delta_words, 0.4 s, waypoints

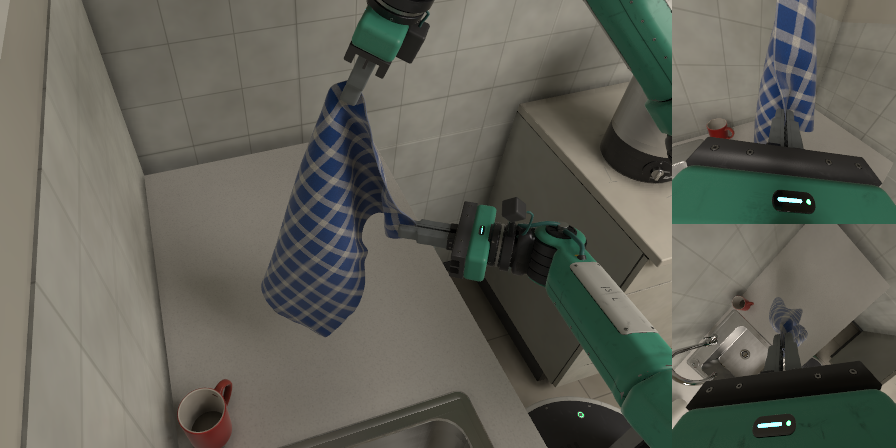R 23 381 552, -32 94 12, 29 -2 96, 4. L 111 607 526, -94 10 32, 32 2 95, 2. Camera 973, 1 75 66, 100 -1 0

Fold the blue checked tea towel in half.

R left 3 up 1 near 25 tipaway 3 cw 9 tipleft 10 close 4 L left 48 down 18 away 16 tipaway 3 ccw 9 tipleft 14 close 2
